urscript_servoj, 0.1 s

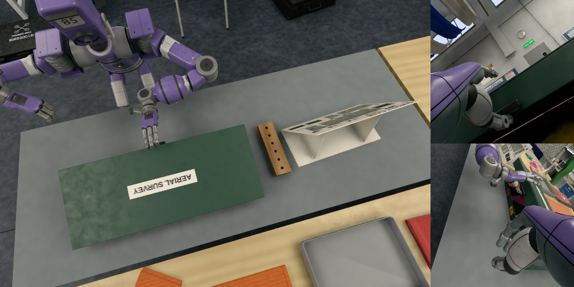R joints 120 86 -43 123 126 -87 -18, 358 -257 213, 0 0 -100, 42 91 0, 18, tips 15 30 124, 21 63 125, 4 63 125, -13 63 122. L joints 117 51 -95 135 -18 -86 95, 584 116 146, 85 0 -53, -53 0 -85, 93, tips 15 -28 124, 24 -127 113, 4 -147 108, -16 -138 103. Torso joints 259. Base. Camera 991 280 1022, -37 8 -93, 27 96 -2
servoj([2.0892, 1.5039, -0.7581, 2.1487, 2.2066, -1.5257, -0.3073]) # right
rq_move(208) # right
set_thumb([0.015, 0.030, 0.124]) # right
set_index([0.021, 0.063, 0.125]) # right
set_middle([0.004, 0.063, 0.125]) # right
set_ring([-0.013, 0.063, 0.122]) # right
servoj([2.0471, 0.8818, -1.6591, 2.3619, -0.3198, -1.4971, 1.6559]) # left
rq_move(7) # left
set_thumb([0.015, -0.028, 0.124]) # left
set_index([0.024, -0.127, 0.113]) # left
set_middle([0.004, -0.147, 0.108]) # left
set_ring([-0.016, -0.138, 0.103]) # left
set_torso([0.259])
set_base([0.000, 0.000, 0.0000])

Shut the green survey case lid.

servoj([2.0899, 1.5036, -0.7577, 2.1484, 2.2072, -1.5267, -0.3073]) # right
set_thumb([0.015, 0.030, 0.125]) # right
set_index([0.021, 0.064, 0.126]) # right
servoj([2.0266, 0.8821, -1.6600, 2.3633, -0.3102, -1.4973, 1.6554]) # left
rq_move(11) # left
set_thumb([0.015, -0.031, 0.125]) # left
set_index([0.024, -0.128, 0.112]) # left
set_ring([-0.016, -0.138, 0.104]) # left
